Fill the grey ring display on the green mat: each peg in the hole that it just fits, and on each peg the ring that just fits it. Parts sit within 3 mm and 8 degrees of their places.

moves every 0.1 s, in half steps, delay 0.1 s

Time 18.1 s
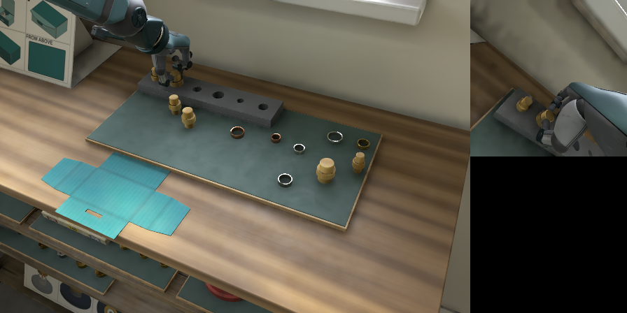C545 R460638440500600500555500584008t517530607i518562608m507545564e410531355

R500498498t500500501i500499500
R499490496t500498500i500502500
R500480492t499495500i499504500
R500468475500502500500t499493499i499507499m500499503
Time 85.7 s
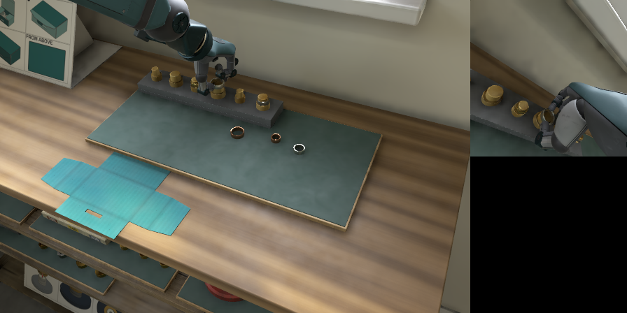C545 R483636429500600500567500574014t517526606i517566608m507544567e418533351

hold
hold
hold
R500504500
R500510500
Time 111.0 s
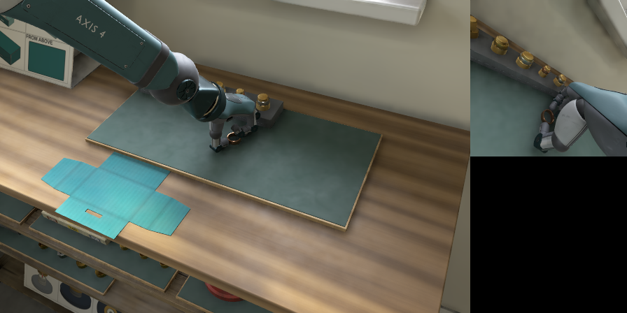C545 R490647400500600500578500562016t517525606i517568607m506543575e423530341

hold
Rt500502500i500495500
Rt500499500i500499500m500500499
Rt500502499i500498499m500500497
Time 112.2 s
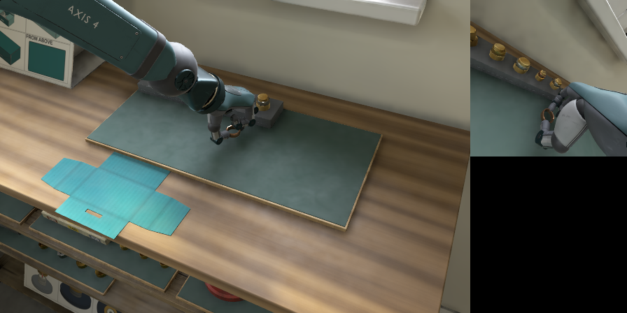C545 R490643400500600500578500562012t517528606i518565608m506544568e420527340

R450460569500484500500m500500501
R440482584498480500500
R434494587498480500500
R432500588500480500500
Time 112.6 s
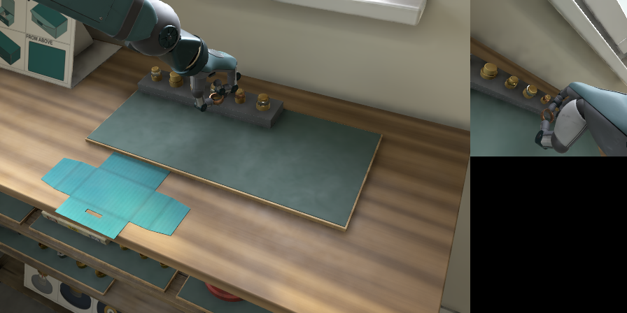C545 R482631413500600500571500570012t517528607i517565608m506544567e414524341

R432502588502480500500
R434502587500480500500
R437504582500482500500
R450504567500486500500
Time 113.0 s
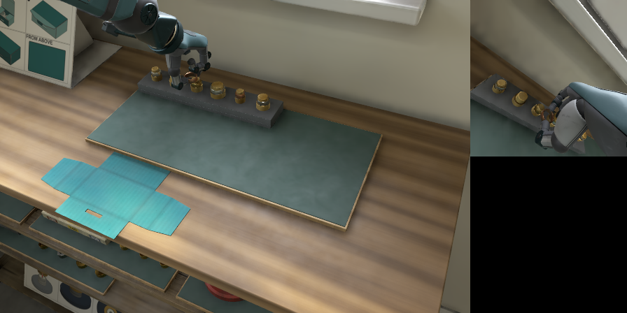C545 R470631428500600500562500579012t517528607i517565608m506544568e410527348

R462506548502492500500
R479508525502496501500
R492512508
hold
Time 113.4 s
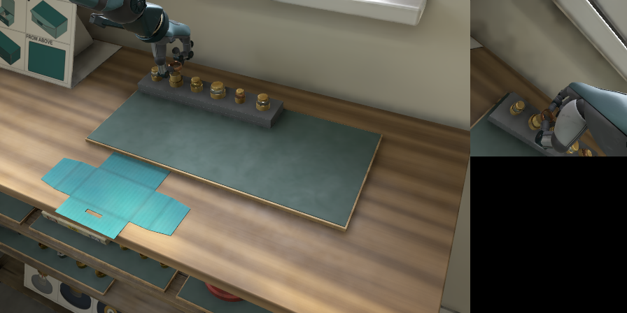C545 R461632440500600500555500584012t517528607i517565608m506544568e409529353

hold
hold
hold
R498502499
R498506499
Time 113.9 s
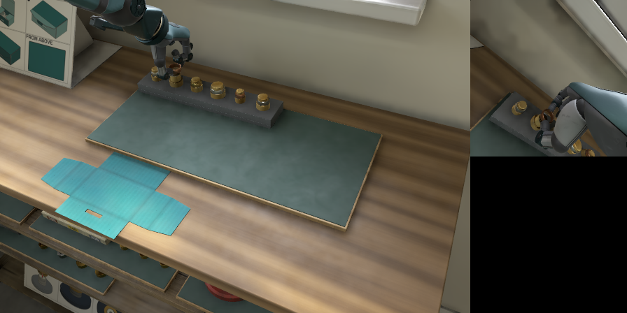C545 R461633440500600500555500584012t517528607i517565608m506544568e409530354

R500510498
R500512500
R500510500
hold
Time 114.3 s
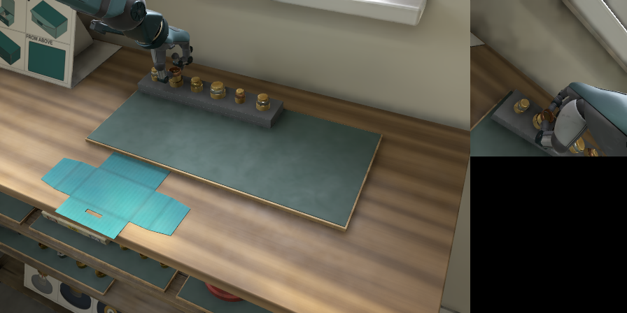C545 R460635440500600500555500584012t517528607i517565608m506544568e409530354

R500502498
hold
hold
hold
R500504500
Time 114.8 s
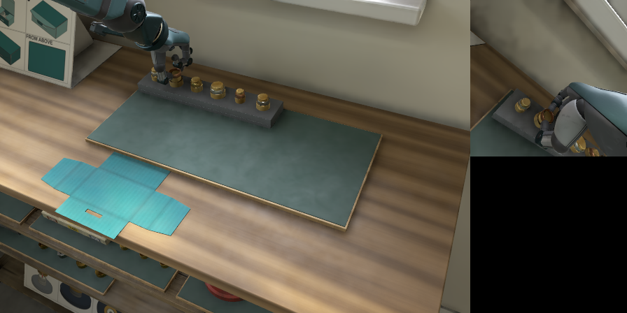C545 R460636440500600500555500584012t517528607i517565608m506544568e409530354

R500510500
R500512498
R500512498
R500508500
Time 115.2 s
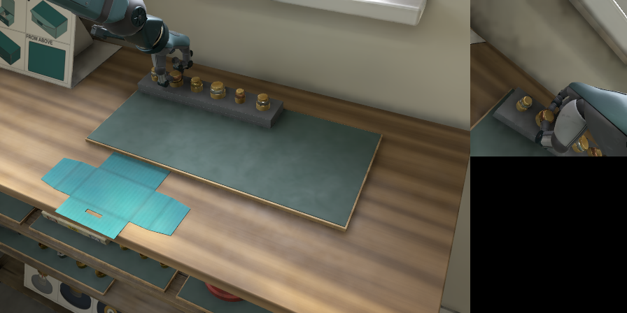C545 R460638440500600500555500584012t517528607i517565608m506544568e410531355

R500506500
hold
hold
R502500500i500498499
R502496500t500500501i500499500
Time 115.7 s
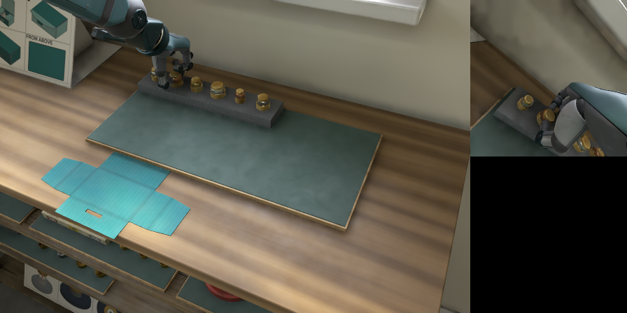C545 R460639440500600500555500584012t517528607i517565608m506544568e410532355

R500484500t500498500i500502500
R498470499t500495500i500504500
R491450490t499493498i499509499m500500502
R485434479t499494499m500500504
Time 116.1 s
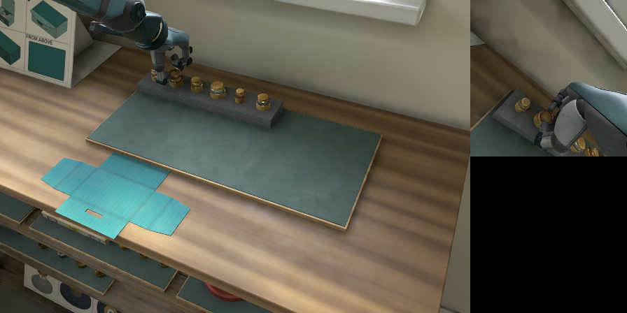C545 R460634440500600500555500584017t517524607i517568608m506544568e409530354

R474430459t499497500i499504500m500500505
R466434444
R462442435m500500502
R463450437498500500500m500500501
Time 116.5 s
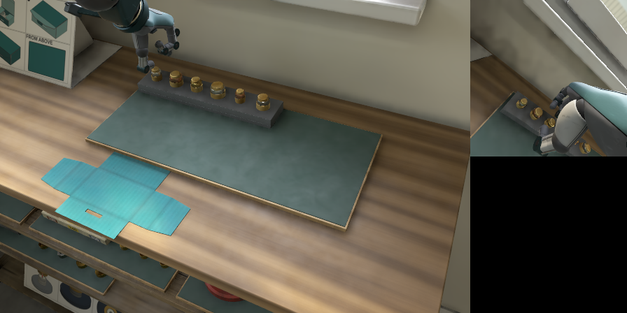C545 R455622432500600501555499584024t516520606i516574608m506543573e403521344

R470464452m500500501
R481476470
R490488484
R494496491
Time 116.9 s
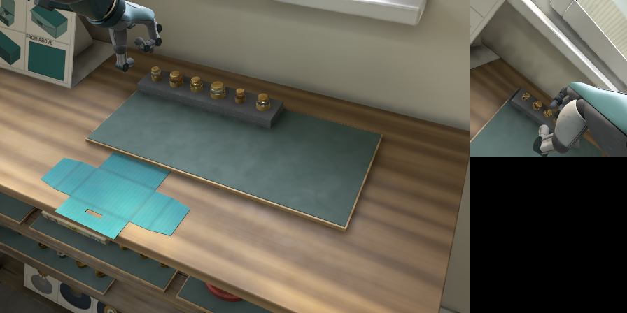C545 R449614422500600500555500584024t516520607i516574608m506543574e396514333

hold
hold
hold
hold
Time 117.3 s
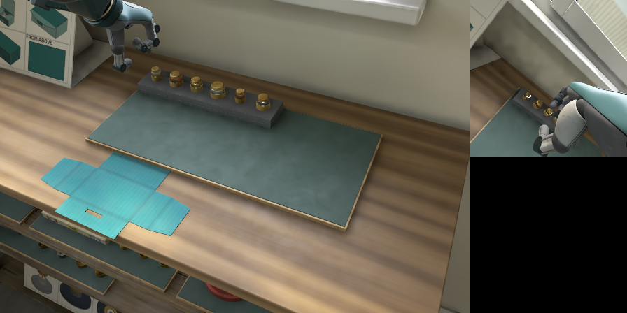C545 R448613421500600500555500584024t516520607i516574608m506543574e395514332

hold
hold
hold
hold
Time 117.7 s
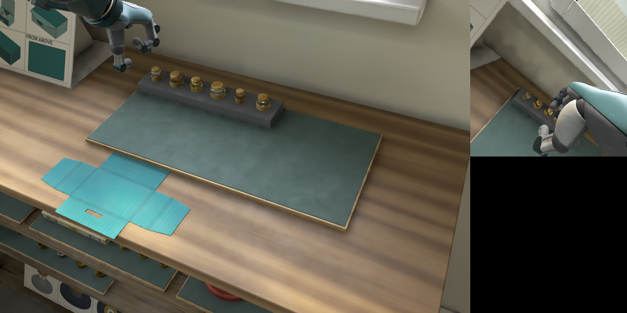C545 R448613421500600500555500584024t516520607i516574608m506543574e395514332

hold
hold
hold
hold
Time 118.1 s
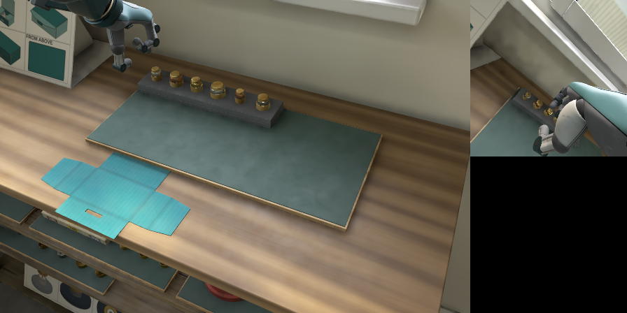C545 R448613421500600500555500584024t516520607i516574608m506543574e395514332

done
